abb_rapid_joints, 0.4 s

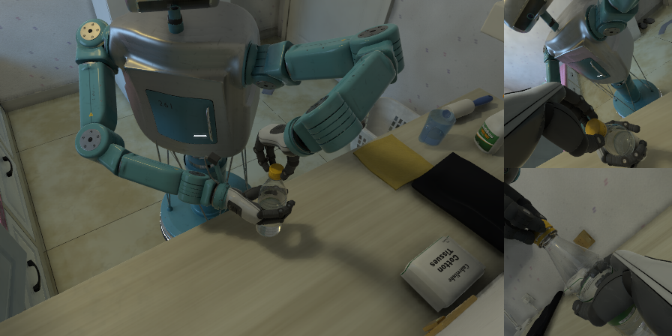R joints 75 -13 -85 70 -71 3 -141, 417 348 940, -51 86 -2, 86 51 -1, 17, tips 17 26 122, 22 64 123, 5 53 123. L joints -21 127 42 87 156 -99 -99, 434 313 1057, 0 0 -100, 57 82 0, 22, tips 16 -23 124, 24 -61 125, 6 -60 125. Torso joints 184. Camera 915 351 1577, -67 -12 -74, -21 98 4
T_ROB_R: MoveAbsJ [74.7,-13.1,-84.7,69.6,-70.9,3.0,-140.6], vmax, fine, tool0;
T_ROB_R: g_MoveTo 17.0;
T_ROB_R: Set_thumb [16.8,26.5,121.7];
T_ROB_R: Set_index [22.2,63.8,122.8];
T_ROB_R: Set_middle [4.8,53.2,123.4];
T_ROB_L: MoveAbsJ [-21.4,126.8,42.4,87.4,155.9,-99.3,-99.2], vmax, fine, tool0;
T_ROB_L: g_MoveTo 22.5;
T_ROB_L: Set_thumb [16.1,-22.8,124.1];
T_ROB_L: Set_index [24.2,-60.9,125.3];
T_ROB_L: Set_middle [6.1,-59.8,124.9];
Set_torso [184.3];

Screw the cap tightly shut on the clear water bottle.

T_ROB_R: MoveAbsJ [74.7,-13.1,-84.7,69.6,-70.9,3.0,-140.7], vmax, fine, tool0;
T_ROB_R: g_MoveTo 2.4;
T_ROB_R: Set_thumb [19.3,53.7,113.1];
T_ROB_R: Set_index [21.3,55.1,120.9];
T_ROB_R: Set_middle [5.0,42.0,118.4];
T_ROB_L: MoveAbsJ [-23.4,128.6,43.8,85.9,155.5,-102.6,-104.4], vmax, fine, tool0;
T_ROB_L: g_MoveTo 7.2;
T_ROB_L: Set_thumb [18.8,-56.2,112.1];
T_ROB_L: Set_index [20.9,-41.1,117.3];
T_ROB_L: Set_middle [5.2,-42.4,117.0];
